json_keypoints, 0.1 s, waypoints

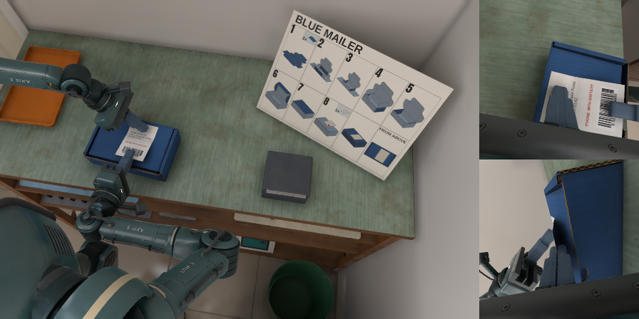R 388 48 80, 95 20 -22, -22 -5 -97, 0. L 472 63 81, 13 -56 -82, -98 -21 -1, 0. Base. Camera 146 -380 984, 36 17 -92, 44 -90 1
{"right": {"points": [273.9, 23.5, 107.0, 390.5, 48.0, 89.9, 386.1, 47.1, 70.3]}, "left": {"points": [457.2, 130.7, 179.0, 462.7, 61.0, 81.0, 482.3, 65.2, 81.1]}, "base": [0.0, 0.0, 0.000]}

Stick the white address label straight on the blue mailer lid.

{"right": {"points": [274.3, 22.9, 106.4, 391.9, 47.9, 94.3, 386.0, 46.6, 66.9]}, "left": {"points": [457.2, 130.5, 174.1, 461.9, 60.6, 76.2, 481.4, 64.8, 76.1]}, "base": [0.4, 0.0, 0.000]}
